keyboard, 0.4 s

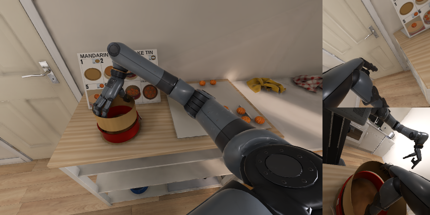R -191 393 416, 0 100 0, -53 0 -85, 96, tips 19 -17 119, 32 131 105, 6 131 107, -20 127 107. L -577 363 191, 0 100 0, 47 0 -88, 66, tips 17 11 123, 28 -100 125, 6 -44 75, -13 -40 67. Base. Head -28 43. Camera 516, 0 68 73, 100 0 0

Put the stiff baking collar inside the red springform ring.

R> a1 f1 index 0 -1 2 middle 0 0 2
